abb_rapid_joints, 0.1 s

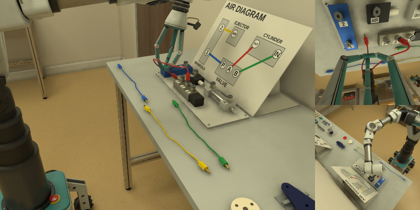R joints 104 15 -111 61 -65 93 -10, 576 -33 69, -30 -8 -95, -58 -78 25, 0, tips 0 -3 200, 5 5 201, -7 5 201. Torso joints 279. Base. Camera 162 -897 494, 35 78 -52, 91 -41 0
MoveAbsJ [103.7,15.0,-111.5,61.4,-65.1,93.1,-9.6], vmax, fine, tool0;
g_MoveTo 0.0;
Set_thumb [0.0,-3.4,200.5];
Set_index [5.4,4.6,200.6];
Set_middle [-6.9,4.6,200.8];
Set_torso [279.1];
Set_base [0.0,0.0,0.0];

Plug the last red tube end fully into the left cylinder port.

MoveAbsJ [105.5,15.0,-110.8,64.5,-65.6,94.5,-12.2], vmax, fine, tool0;
g_MoveTo 20.3;
Set_thumb [0.0,14.7,193.0];
Set_index [-14.8,-8.7,190.3];
Set_middle [15.1,-9.2,190.3];
Set_base [-0.2,-0.1,0.0];
